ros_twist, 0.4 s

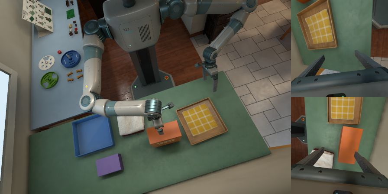R 631 -25 308, 1 0 -100, 100 0 1, 128. L 420 404 138, 38 3 -93, -92 -7 -38, 128. Base. Camera 865 -5 1244, -40 -5 -91, 23 96 -16

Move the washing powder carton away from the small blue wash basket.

right_twist: {linear: {x: -0.157, y: -0.045, z: -0.003}, angular: {x: 0.01, y: -0.25, z: 0.00}}
right_gripper: {position: 0.128}
left_twist: {linear: {x: 0.000, y: 0.000, z: 0.000}, angular: {x: 0.00, y: 0.00, z: 0.00}}
left_gripper: {position: 0.128}
cmd_vel: {linear: {x: 0.000, y: 0.000}, angular: {z: 0.000}}
